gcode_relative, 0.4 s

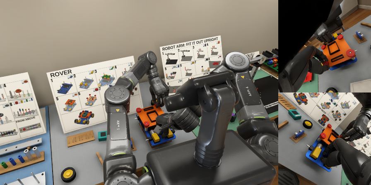R 330 -11 65, 1 1 -100, 99 15 1, 0, tips 16 36 124, 16 59 125, 6 44 74, -9 40 67, -21 39 60. L 483 -47 100, -10 -2 -99, 97 22 -10, 11, tips 16 -33 126, 22 -59 126, 3 -59 126, -10 -40 66, -22 -39 60. Base. Camera -156 249 758, 73 -23 -64, -30 -95 0

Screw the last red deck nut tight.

T1 G91 G1 X0.0 Y0.0 Z0.0 A0.0 B0.0 C0.0 S2.4
T2 G91 G1 X0.0 Y0.0 Z0.0 A0.0 B0.0 C0.0 S0.0
T2 M100 (thumb) 0.6 1.1 0.0
